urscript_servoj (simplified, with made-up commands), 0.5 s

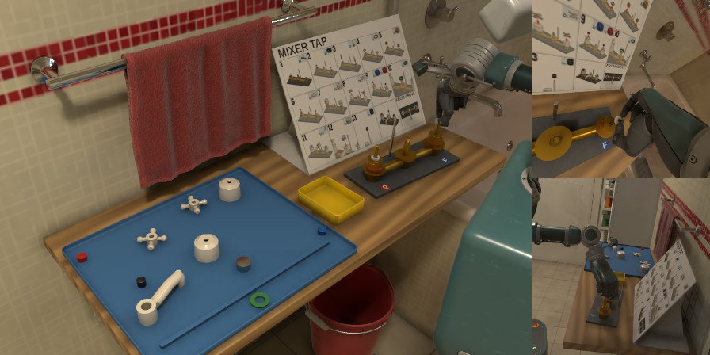R joints 116 110 -114 100 -130 70 -121, 349 -646 97, 0 0 -100, 47 -88 0, 5, tips 17 32 107, 18 59 108, 6 45 64, -10 43 58, -21 41 52. Torso joints 629. Base. Camera 49 486 698, 48 -67 -57, -81 -58 1
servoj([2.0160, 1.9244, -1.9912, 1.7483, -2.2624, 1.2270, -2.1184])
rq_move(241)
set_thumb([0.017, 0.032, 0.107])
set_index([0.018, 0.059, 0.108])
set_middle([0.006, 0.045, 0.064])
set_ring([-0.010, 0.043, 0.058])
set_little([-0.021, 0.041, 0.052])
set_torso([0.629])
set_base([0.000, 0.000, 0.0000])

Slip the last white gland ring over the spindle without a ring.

servoj([2.0490, 1.9312, -2.0310, 1.7481, -2.2782, 1.2216, -2.1146])
rq_move(255)
set_thumb([0.018, 0.035, 0.105])
set_index([0.019, 0.055, 0.106])
set_middle([0.006, 0.045, 0.065])
set_ring([-0.011, 0.042, 0.057])
set_base([0.000, 0.000, -0.0001])
